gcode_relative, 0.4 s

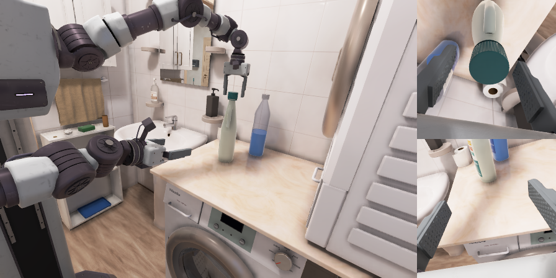R 337 331 1088, -2 98 -21, 100 2 0, 104. L 311 741 1221, 0 0 -100, -99 -16 0, 75. Camera 735 -65 1332, -52 77 -35, 81 58 7

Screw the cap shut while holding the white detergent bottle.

T1 G91 G1 X0.0 Y0.1 Z0.0
T2 G91 G1 X-2.7 Y-3.9 Z32.7 A-0.1 B0.0 C0.0 S100.0
